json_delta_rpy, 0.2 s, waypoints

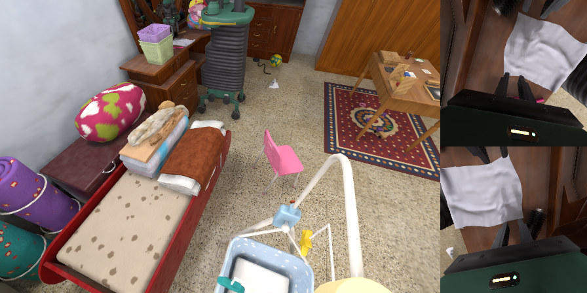R 571 -90 868, 0 0 -100, 100 5 0, 24. L 561 60 868, -1 0 -100, -99 -12 1, 24. Base. Camera -514 2032 1579, 17 -63 -76, -96 -26 1

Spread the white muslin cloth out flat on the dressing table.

{"right": {"position": {"x": 3.5, "y": 4.6, "z": -2.8}, "rotation": {"roll": 0.1, "pitch": -0.5, "yaw": 1.9}}, "left": {"position": {"x": 1.0, "y": -2.4, "z": -4.6}, "rotation": {"roll": -0.2, "pitch": -0.4, "yaw": -1.5}}, "base": {"forward": 0.1, "left": -0.5, "turn_left": 0.0}}
